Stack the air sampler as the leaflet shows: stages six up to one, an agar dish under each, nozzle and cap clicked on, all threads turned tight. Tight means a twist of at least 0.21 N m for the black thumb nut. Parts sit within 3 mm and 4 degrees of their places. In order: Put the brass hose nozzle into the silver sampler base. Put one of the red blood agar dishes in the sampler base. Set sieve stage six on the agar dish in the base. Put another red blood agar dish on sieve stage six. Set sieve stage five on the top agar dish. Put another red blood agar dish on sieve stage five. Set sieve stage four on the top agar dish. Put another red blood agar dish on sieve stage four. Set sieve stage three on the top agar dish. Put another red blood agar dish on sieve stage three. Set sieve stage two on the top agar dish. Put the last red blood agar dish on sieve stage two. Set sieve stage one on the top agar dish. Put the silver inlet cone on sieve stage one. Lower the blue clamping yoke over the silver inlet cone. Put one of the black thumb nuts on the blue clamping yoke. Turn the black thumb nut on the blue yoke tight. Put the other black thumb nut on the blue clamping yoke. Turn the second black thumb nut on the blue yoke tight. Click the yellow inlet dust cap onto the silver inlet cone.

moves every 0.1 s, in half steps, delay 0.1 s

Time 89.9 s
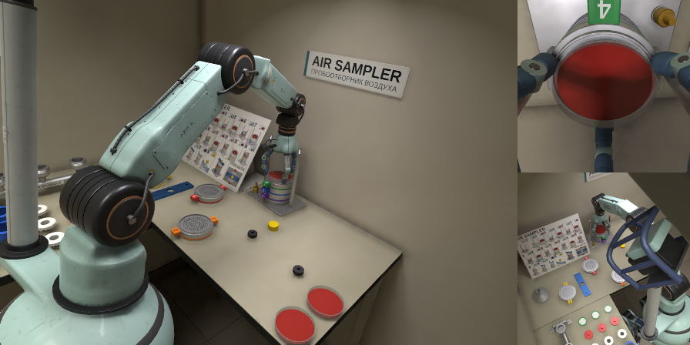C525 R530617497500600500482500598088t500449646i546526647m455526647e483523432

Rt500495500i503503500m496502500
Rt500498500i502501500m498501500
hold
hold
R500488500t500489500i510506500m490506500
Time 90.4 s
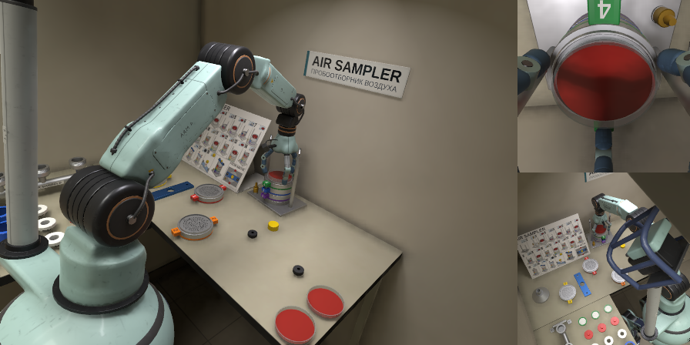C525 R530617497500600500482500598098t500443646i550528647m451528647e483523432

R497474497t500486500i512508500m488507500
R486466485
R472464474t500494500
R453474468
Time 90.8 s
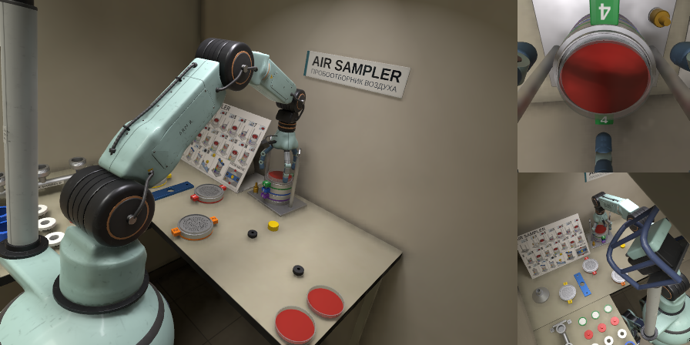C525 R530613497500600500482500598120t500432647i559534647m441534647e481519430

R434488469m499501500
R418500474499500502500
R405508480
R398514484
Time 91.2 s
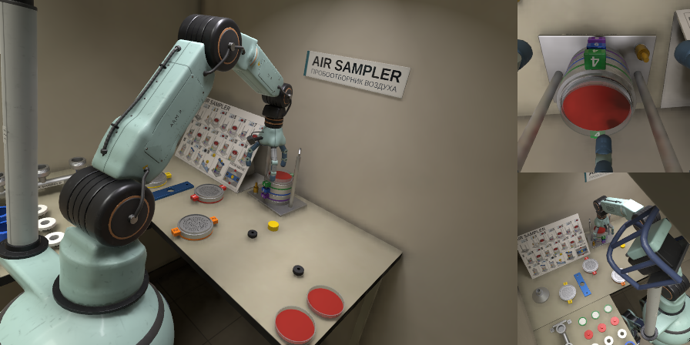C525 R516609490500600500482500598127t500428647i561536647m438536647e473509423

R395514486500502500500
R399514489
R397516495
R394518502
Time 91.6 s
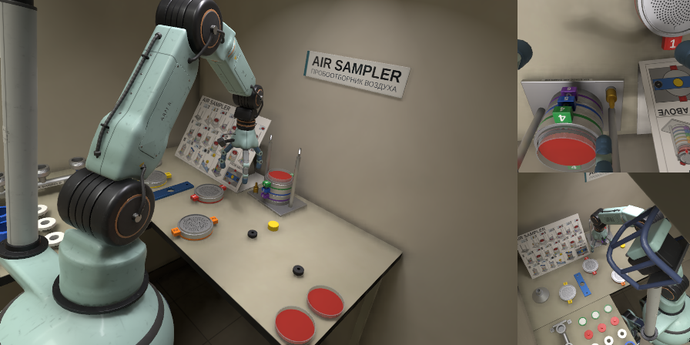C525 R493612487501600501483500599127t500428647i561536647m438536647e464502419

R396518509
R398520516499502502500
R398520522
R400520529
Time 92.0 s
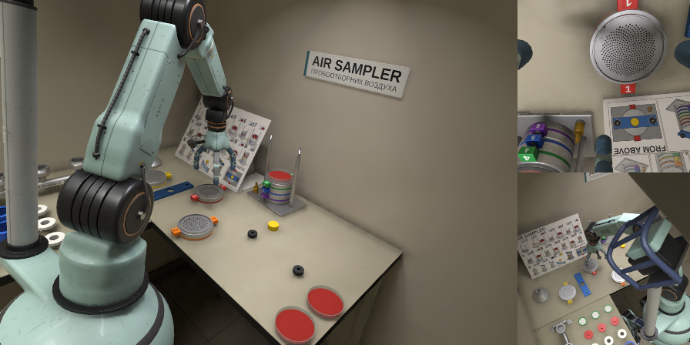C525 R471616489501600500483500599127t500428647i561536647m438536647e456501420

R403520534
R402522538
R402522538
R404520537501502503500
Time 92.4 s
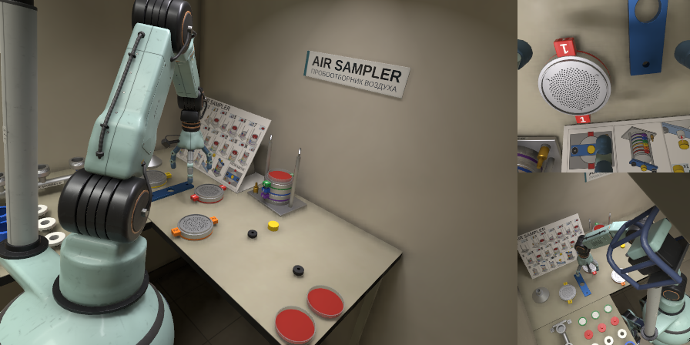C525 R449621496501600500484500599127t500428647i561536647m438536647e449504427

R406520537
R404522537
R407520535
R416518532
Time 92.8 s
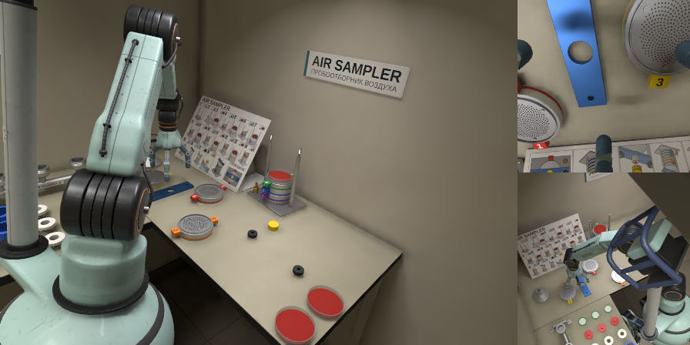C525 R428625504500600500485500599127t500428647i561536647m438536647e440511435

R433514525
R450512520
R469508513500502500500
R486502506
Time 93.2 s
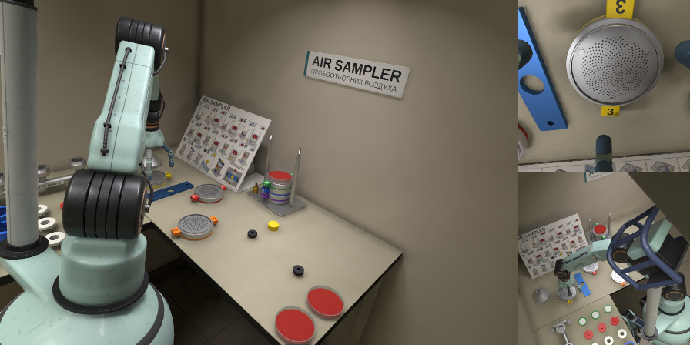C525 R413629510500600500485500599127t500428647i561536647m438536647e433517441

R496500501
hold
hold
R508508507
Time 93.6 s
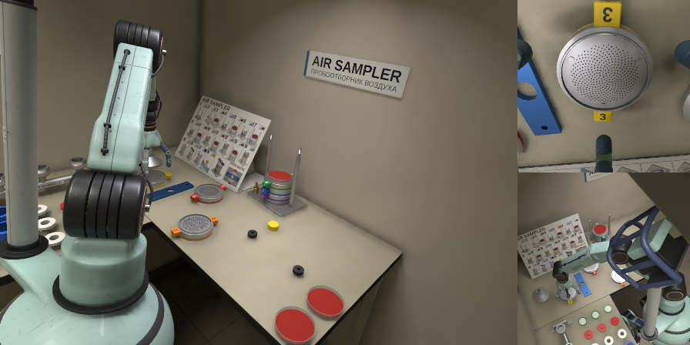C525 R411629511500600500486500599127t500428647i561536647m438536647e432518441

R515516513499504502500
R518524516499506502500
R517528514500504500500
R510530507
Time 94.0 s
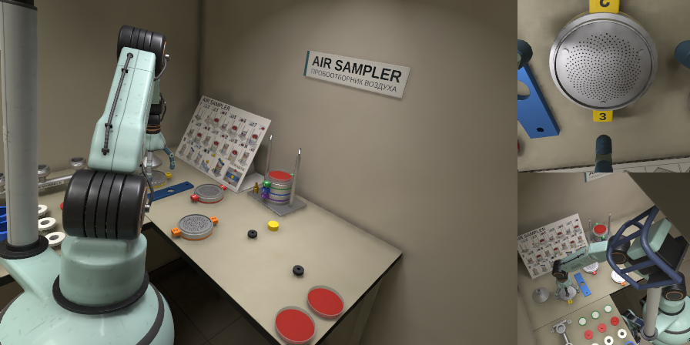C525 R414633513499600500488500599127t500428647i561536647m438536647e433520444

R503530503502502501500
R500528500
R500524500
R500514500
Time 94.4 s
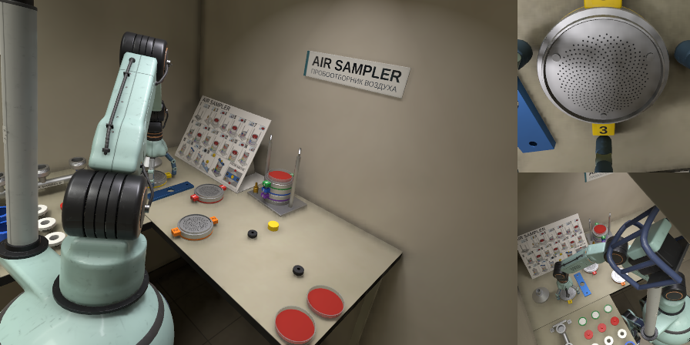C525 R415639514499600500489500599127t500428647i561536647m438536647e433524446

hold
hold
Rt500507500i495497500m505497500
Rt500513500i490494500m510494500
Rm510494500
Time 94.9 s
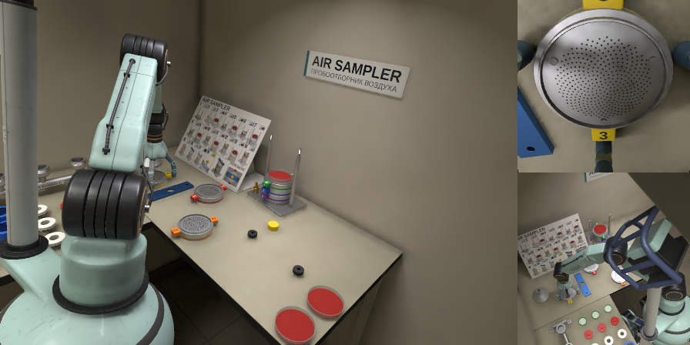C525 R415640514499600500489500599121t500432647i559535647m441534647e433525447

Rt500501501i496498501m503498501
Rt500507501i488493502m511493502
Rt500514501i479487501m520488501
Rt500517500i478487500m522488500
hold
Rm521489500
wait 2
R502486501
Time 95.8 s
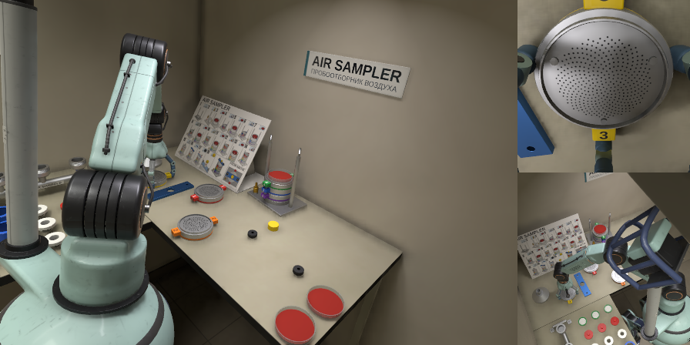C525 R415640514499600500489500599111t500437647i555532647m445532647e433525447

R506472500
R521460492
R540456486500498500500
R564460476
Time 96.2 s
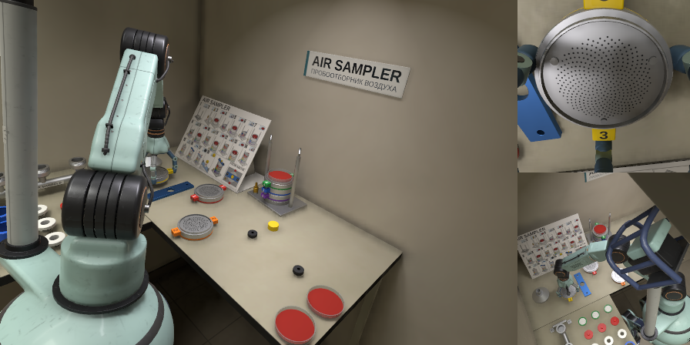C525 R418634513499600501489499599111t500437647i555532647m445532647e434521445

R583466470498498499500
R597466466
R599466464500498500500i480486500
R599466464
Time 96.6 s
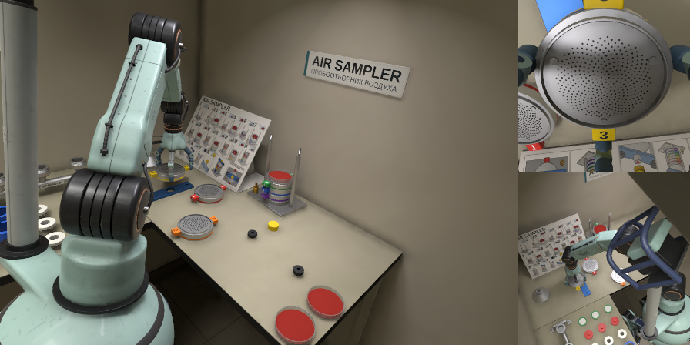C525 R434627507499600500488500599111t500437647i555532647m445532647e443513437

R599466464498498499500
R598466464499496497500
R597466466
R599464464500498500500
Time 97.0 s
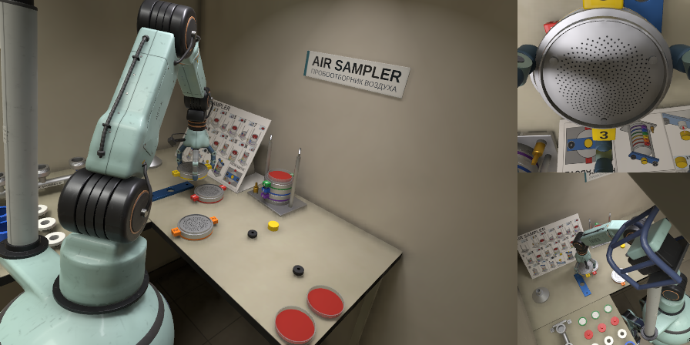C525 R458619498499600500485499599111t500436647i555532647m445532647e452506429

R598466464
R599466464498498499500
R599466466499498497500
R599466464499498497500
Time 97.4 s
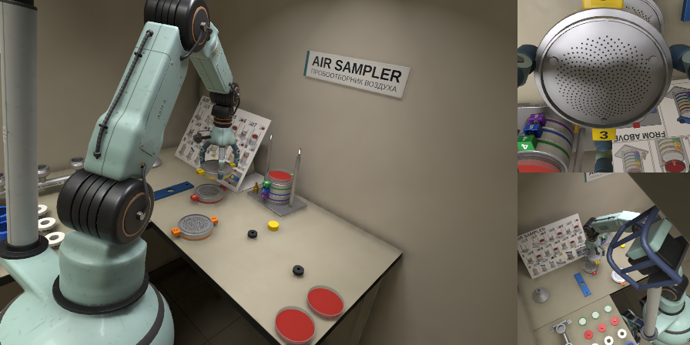C525 R480612490499600500484499599111t500436647i555532647m445532647e459502421

R599466466i479487500m520488500
R603472474500498500500
R602480488500496500500
R599492506
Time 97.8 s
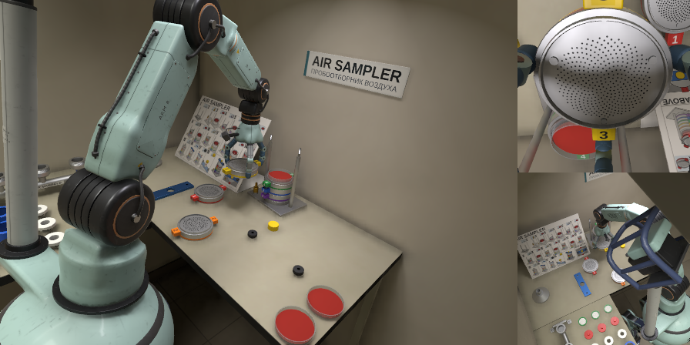C525 R502605484499600501482499598111t500436647i555532647m445532647e465501416

R588506522
R575516534
R561518538
R544516533
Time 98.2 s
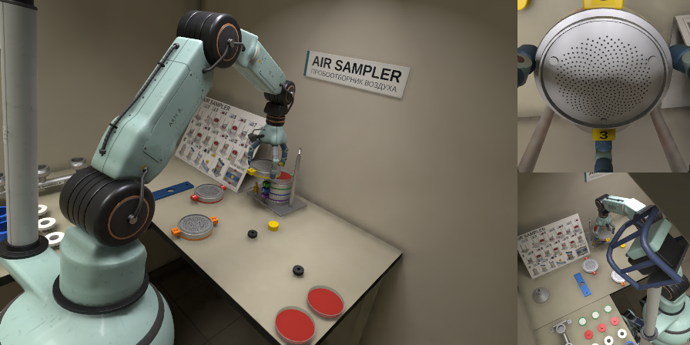C525 R520607489499600500481500598111t500436647i555532647m445532647e474508422

R528512524501500498500
R513506512
hold
hold
